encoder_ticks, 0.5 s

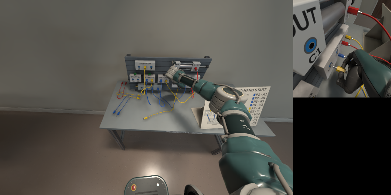R joints 75 34 -87 60 41 -81 140, 730 -314 917, 46 4 -89, -10 -99 -9, 3, tips 18 33 107, 18 58 108, 7 45 62, -10 43 55, -22 42 51. Torso joints 730. Base. Head -5 48. Camera 134 -11 1450, 67 -6 -74, -9 -100 0
2906,2431,1058,2732,2514,1126,3641,3,18,33,107,18,58,108,7,45,62,-10,43,55,-22,42,51,730,0,0,2048,1992,2593

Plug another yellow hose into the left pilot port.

2907,2416,1061,2698,2515,1140,3623,0,19,39,104,19,53,106,7,45,63,-10,43,56,-22,41,51,730,0,0,2048,1991,2593
